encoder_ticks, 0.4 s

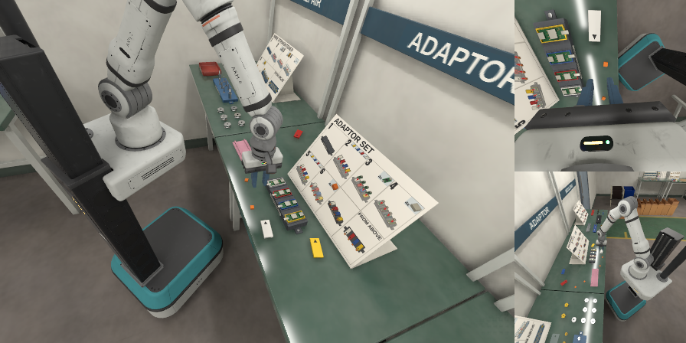R joints 76 29 120 1 31 51, 173 -437 935, 1 0 -100, -80 60 0, 25. Torso joints 555. Base. Camera -262 -694 1480, 61 37 -70, 58 -81 7
2910,2381,3410,2059,2403,2623,25,555,0,0,2048

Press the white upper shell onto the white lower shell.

2971,2434,3367,2046,2392,2651,25,555,0,0,2048
